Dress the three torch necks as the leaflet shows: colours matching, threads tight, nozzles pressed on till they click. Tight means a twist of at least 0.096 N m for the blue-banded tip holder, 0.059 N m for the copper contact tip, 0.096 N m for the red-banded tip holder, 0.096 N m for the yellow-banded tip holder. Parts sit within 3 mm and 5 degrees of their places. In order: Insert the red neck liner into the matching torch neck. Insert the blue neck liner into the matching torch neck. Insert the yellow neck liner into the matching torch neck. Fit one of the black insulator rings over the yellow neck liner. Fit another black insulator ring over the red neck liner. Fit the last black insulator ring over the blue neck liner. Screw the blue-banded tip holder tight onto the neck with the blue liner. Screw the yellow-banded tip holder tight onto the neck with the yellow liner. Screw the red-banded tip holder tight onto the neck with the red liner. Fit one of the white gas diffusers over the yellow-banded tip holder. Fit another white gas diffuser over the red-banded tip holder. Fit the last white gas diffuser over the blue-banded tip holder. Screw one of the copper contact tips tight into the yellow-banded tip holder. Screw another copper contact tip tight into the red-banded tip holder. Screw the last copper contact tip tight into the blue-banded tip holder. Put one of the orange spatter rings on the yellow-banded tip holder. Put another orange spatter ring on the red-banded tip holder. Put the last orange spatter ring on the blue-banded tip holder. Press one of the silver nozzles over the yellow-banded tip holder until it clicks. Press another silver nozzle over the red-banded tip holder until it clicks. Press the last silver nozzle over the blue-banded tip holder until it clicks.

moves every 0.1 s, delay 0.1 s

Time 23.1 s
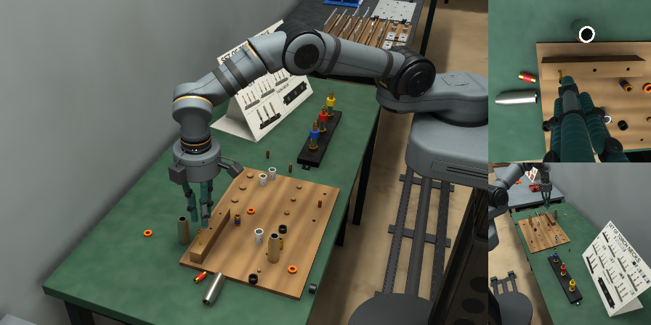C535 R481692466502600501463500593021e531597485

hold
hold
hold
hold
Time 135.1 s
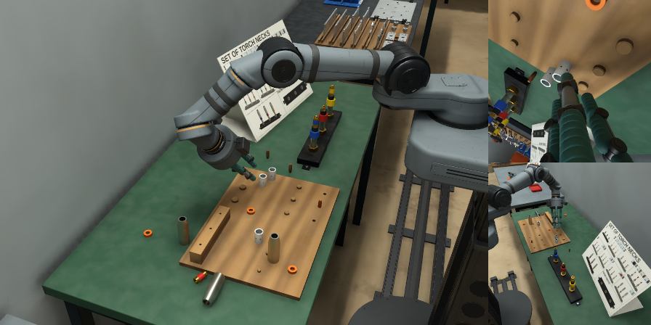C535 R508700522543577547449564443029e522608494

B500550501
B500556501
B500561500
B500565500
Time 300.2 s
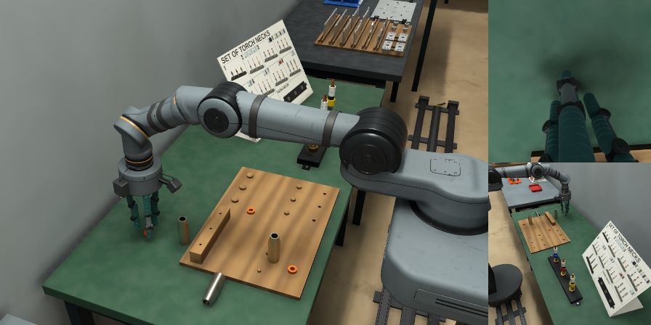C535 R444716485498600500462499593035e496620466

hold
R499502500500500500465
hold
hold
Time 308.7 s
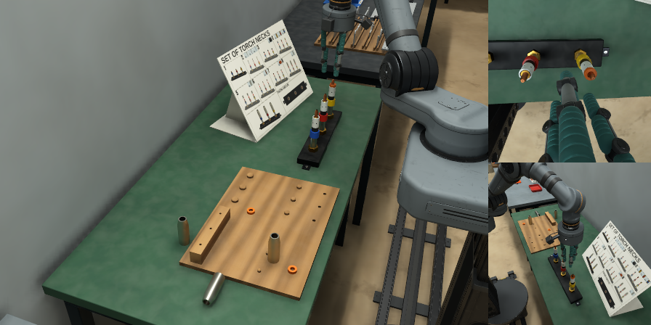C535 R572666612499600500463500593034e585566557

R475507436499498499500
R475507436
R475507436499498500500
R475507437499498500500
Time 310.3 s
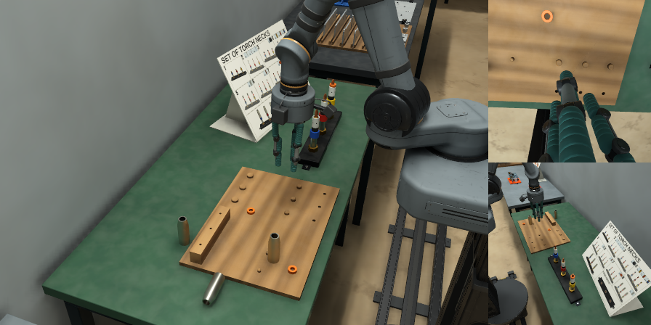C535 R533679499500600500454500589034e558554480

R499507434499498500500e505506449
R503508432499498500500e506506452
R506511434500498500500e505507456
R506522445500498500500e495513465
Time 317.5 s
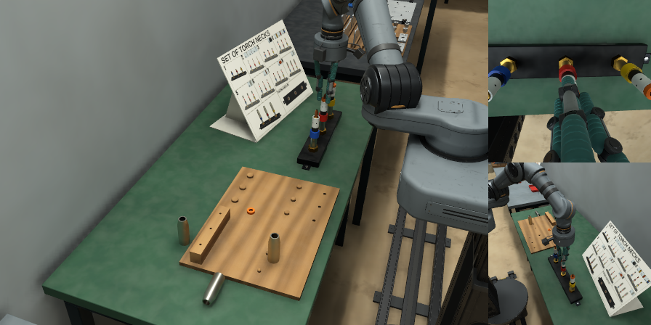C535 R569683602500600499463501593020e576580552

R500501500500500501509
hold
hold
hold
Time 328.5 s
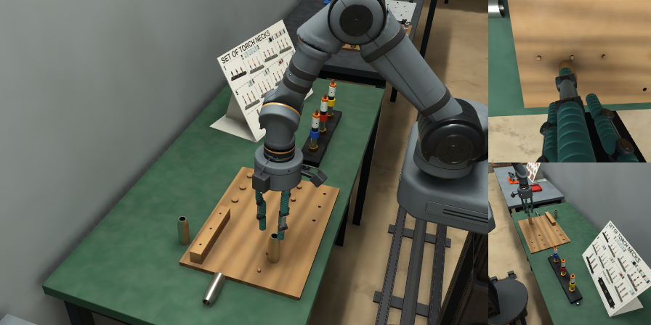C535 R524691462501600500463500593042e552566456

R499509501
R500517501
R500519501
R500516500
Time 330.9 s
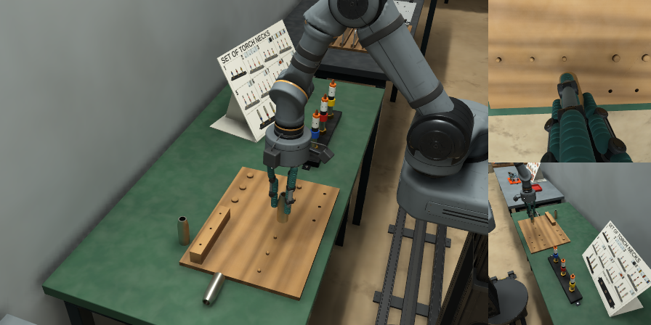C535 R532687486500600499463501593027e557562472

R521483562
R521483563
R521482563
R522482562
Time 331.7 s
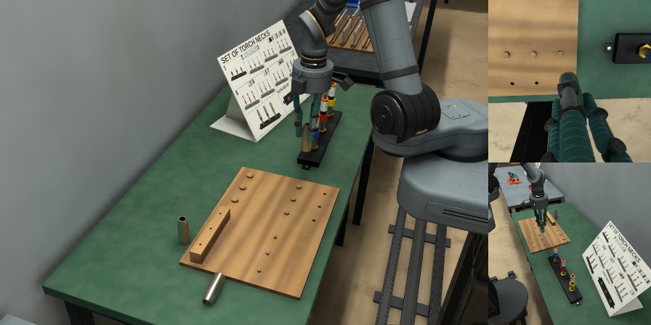C535 R550671540500600499462501593028e568557502

R520483561e508507533
R520483561
R521482560
R521482561
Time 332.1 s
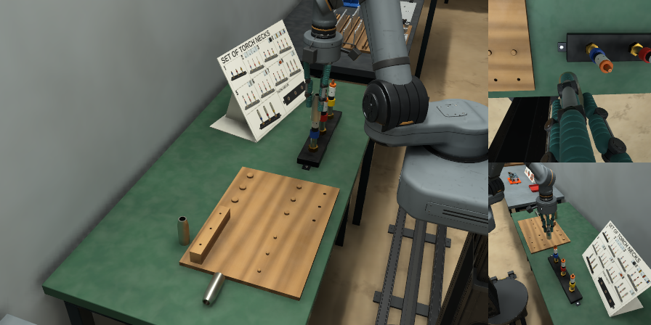C535 R559664567500600498462502593028e572560518

R520482561
R520482561
R520482561
R520483561
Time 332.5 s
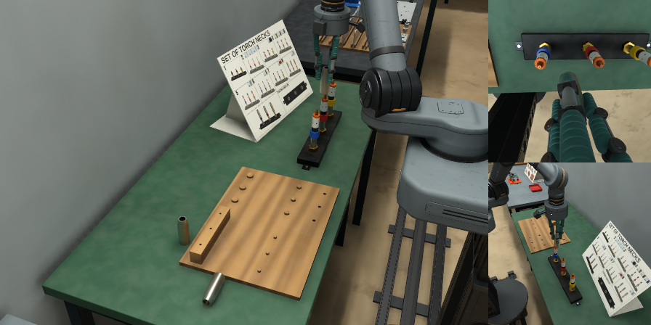C535 R567656594500600498462502593028e577565539

R520483561
R520487561
R520495558
R515513545
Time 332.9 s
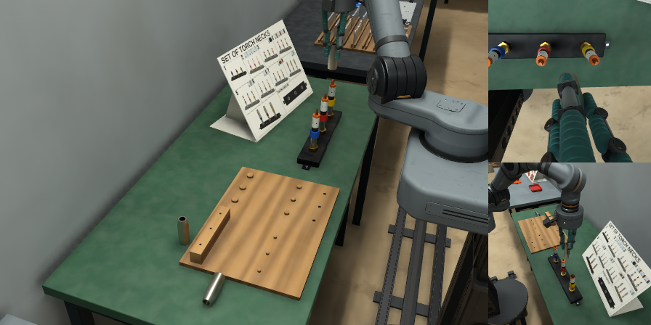C535 R576650620501600498463502593028e585575563

R509528530
R502533514
R498530504e495515500
R498518500
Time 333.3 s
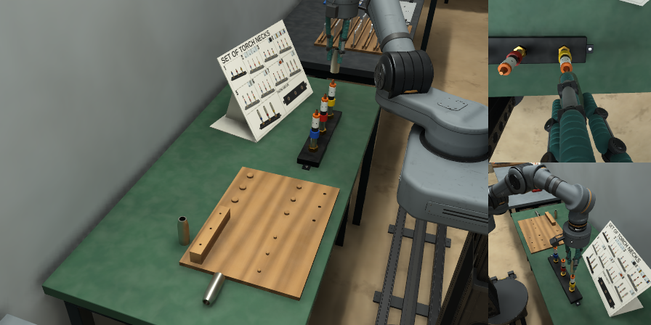C535 R579663628500600498463501593028e587585571

R499506499
hold
hold
R499503500
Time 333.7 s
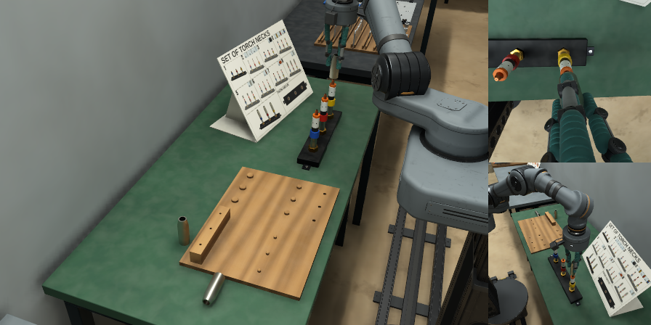C535 R579665628500600499463501593028e586585570

R499507500
R500509500
R501509500
R500509500
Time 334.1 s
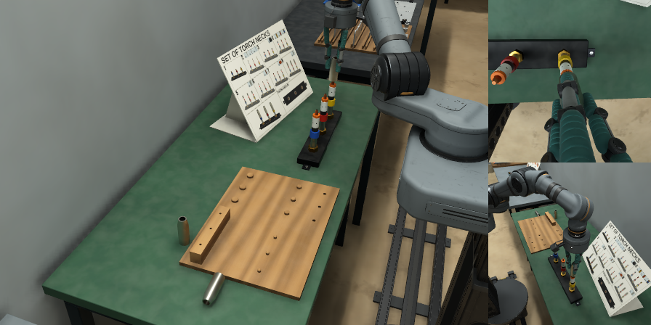C535 R579669628500600499463501593028e586587570

R500508500
R500508499
R500508499
R500505500
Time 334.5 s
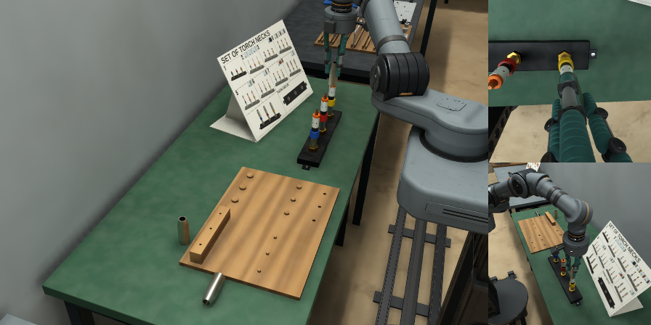C535 R579672628500600499462501593028e585589571

hold
hold
R500499500
R500500500
R500508500
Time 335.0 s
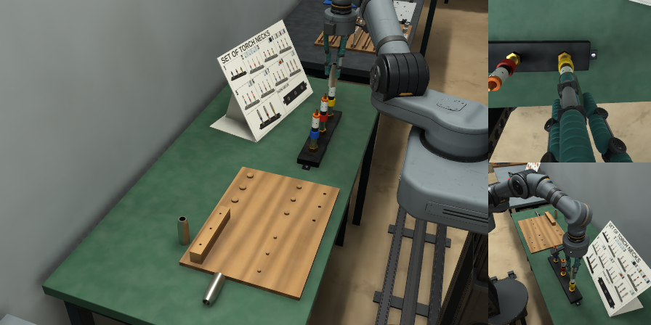C535 R579673628500600499462501593028e585589571

R500517500
R500520500
R500518500
R500513500
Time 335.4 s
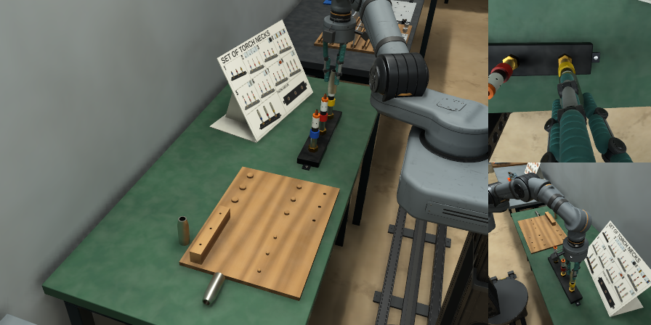C535 R579681628500600499462501593028e585593572

R500509500
R500509500
R500510500
R500510500
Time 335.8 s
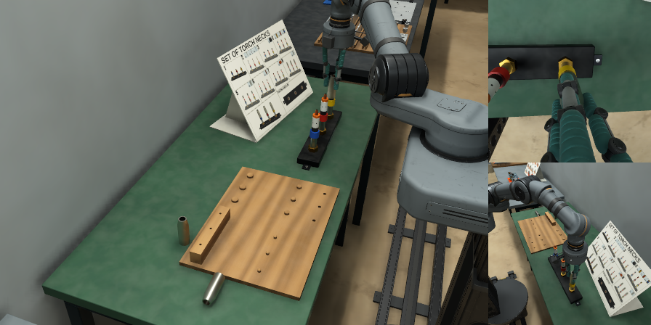C535 R579684628500600499463500593028e585594572

R500512500
R500511500
hold
R500504500
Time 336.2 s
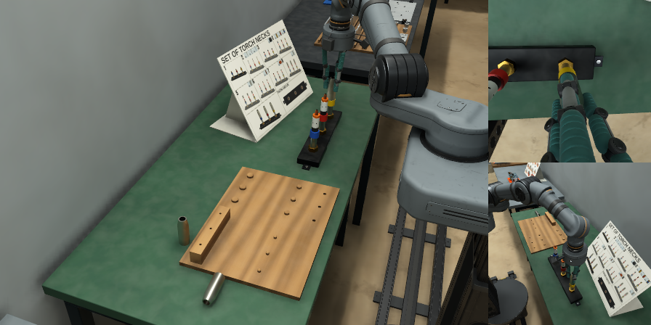C535 R579685628500600500463500593028e585595572

R500502500
R500500500
R500499500
hold
R500498500
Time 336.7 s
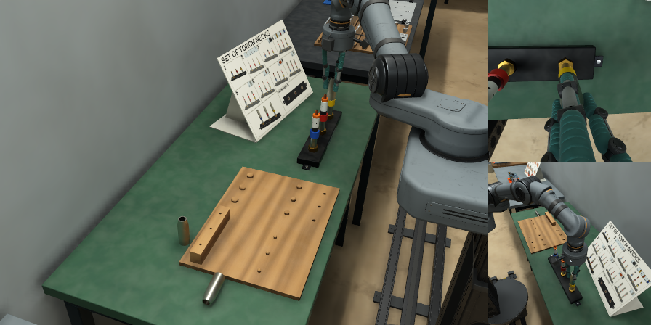C535 R579685628500600499463501593028e585595572

hold
hold
R500499500500500500510
R500500500500500500509
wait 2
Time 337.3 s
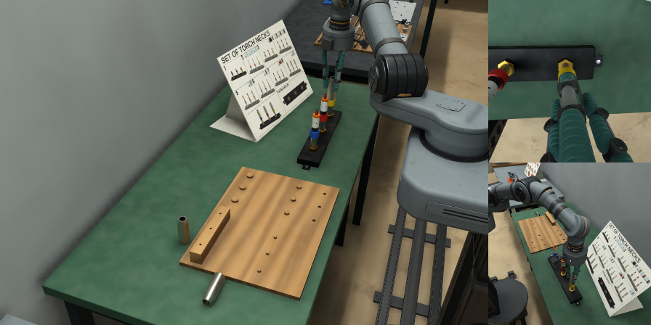C535 R579685628500600499463500593036e585595572

hold
hold
hold
R500483500500500500505
R500465499
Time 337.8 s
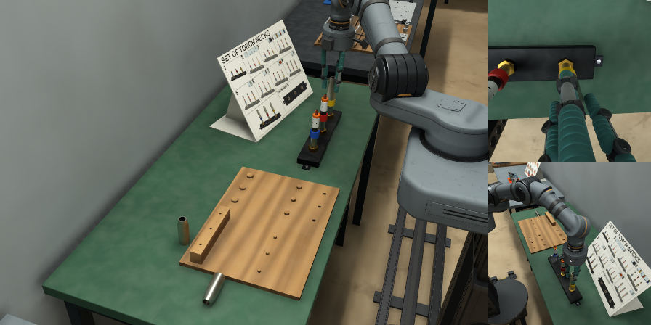C535 R578683628500600499463501593037e585593572

R498449496e500477492
R493445489
R479464472
R466489455
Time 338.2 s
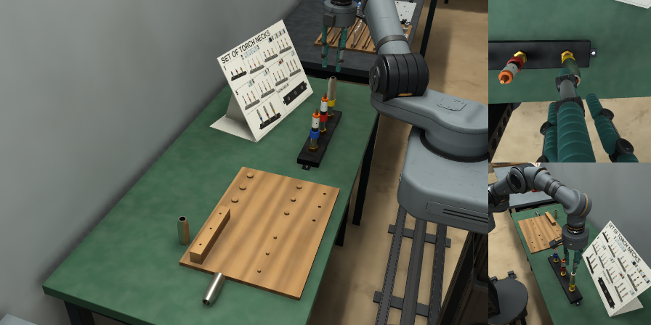C535 R575663622499600500463500593042e583581564

R458504446
R458509444
R460511445
R461512447
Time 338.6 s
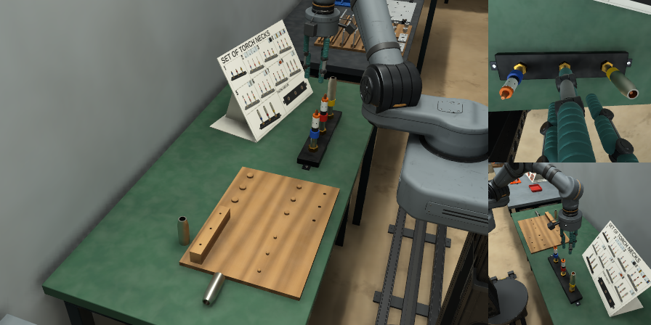C535 R557666598499600500463500593042e571573544

R460512447
R460511447e478497461
R460511446
R460511446
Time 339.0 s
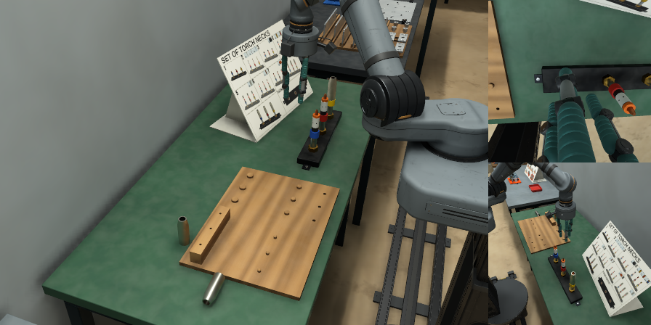C535 R539671575500600500463500593042e561571527

R460511447
R460511447
R460511446
R460511446
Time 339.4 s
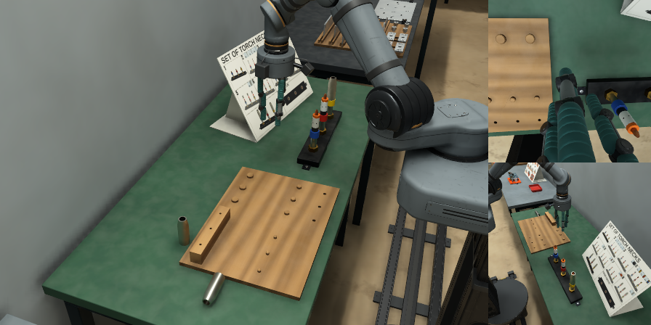C535 R522676551501600500463501593042e552570512

R460512447
R460512447e480509467
R460511447
R460511446
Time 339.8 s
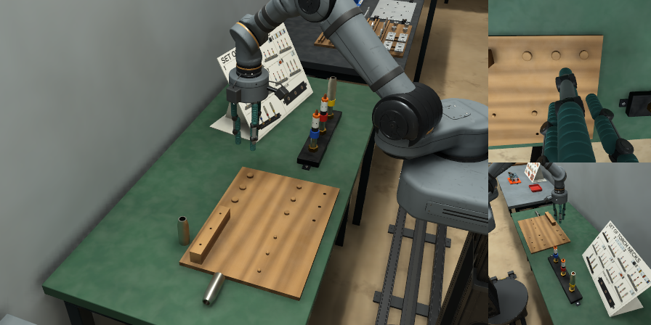C535 R504681528501600500463501593042e542574498

R460511447
R460511448
R459511448
R459511447
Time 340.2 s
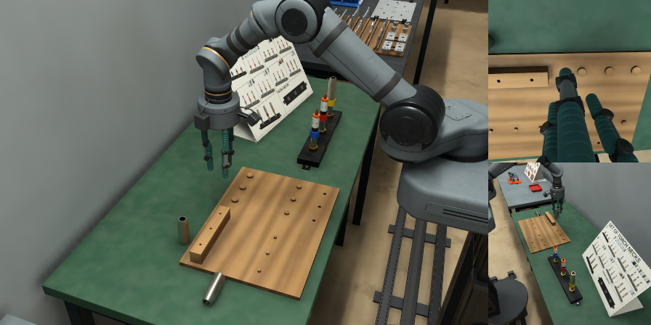C535 R487686504502600500463501593042e531580485

R460512446
R462513449e480525472
R470515460e484526478
R479515473
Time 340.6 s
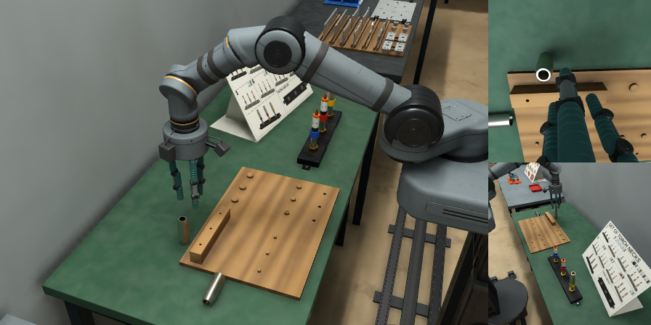C535 R471692482502600500463500593042e522591473

R489509488
R496503498
hold
hold
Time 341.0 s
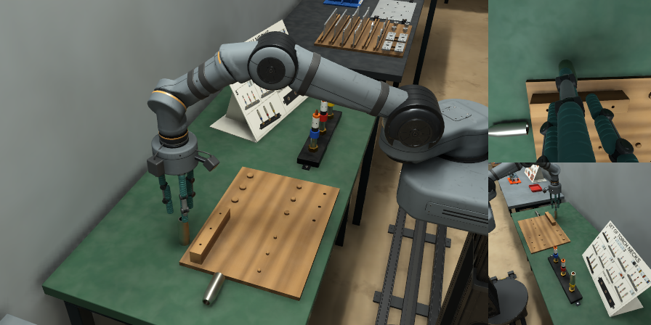C535 R469695479501600500463501593042e520594471

R499509500
R499518501
R500520501
R500516501
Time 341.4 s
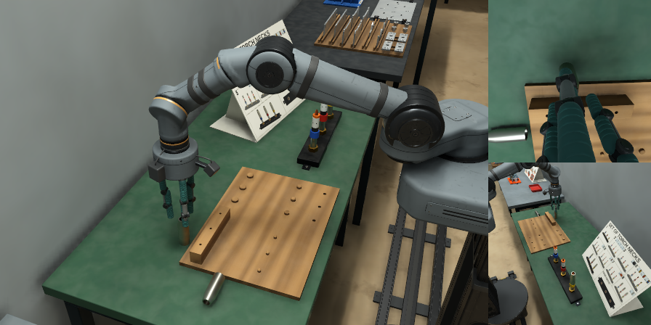C535 R468701479501600500463501593042e519598472

R501514500
R500514500
R500515500
R499513500
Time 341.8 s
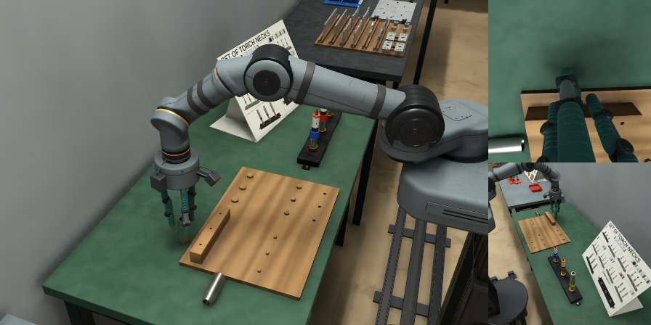C535 R469707479501600500463501593042e517602472

R500507500
R500502500500500501460
R500500500500500501460
R500500500500500500460
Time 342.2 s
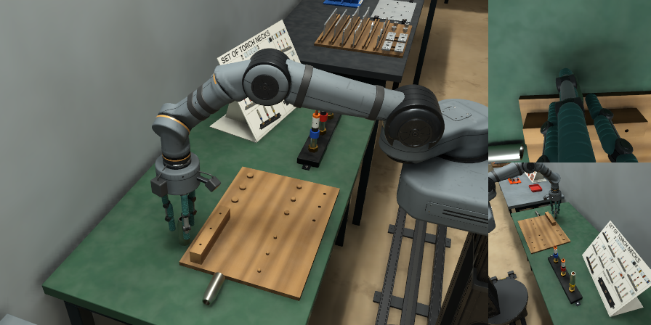C535 R468709479500600500463500593034e517603472

hold
hold
hold
hold
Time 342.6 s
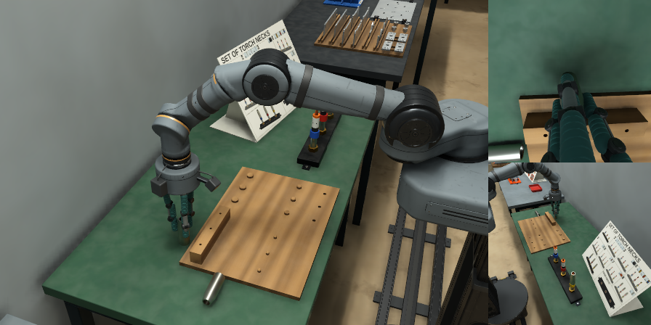C535 R468709479500600500463501593027e517603472

hold
R500482500
R502465503
R515459517
R529463533
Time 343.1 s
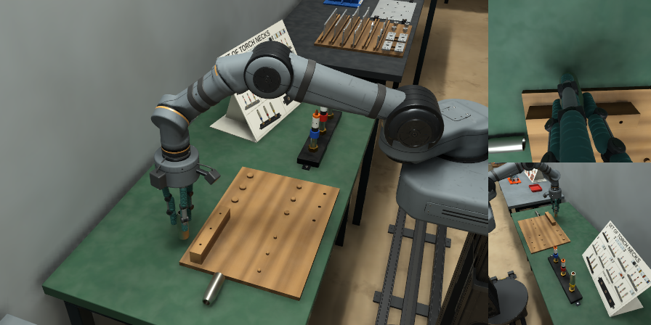C535 R469699481500600500463500593026e521593473

R537471545e526467522
R540480550e525475525
R542485550e525478526
R542485551
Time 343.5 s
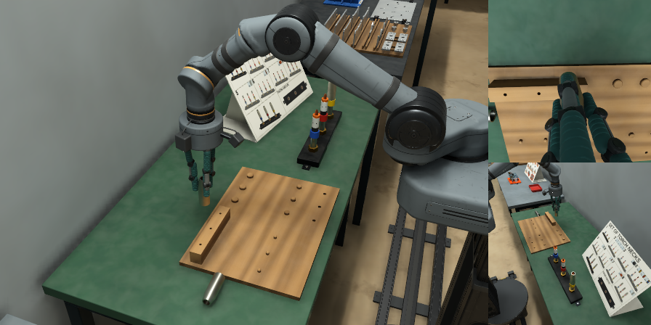C535 R485688500499600499463501593026e533580484

R543484551
R543484551
R543485552
R542485552
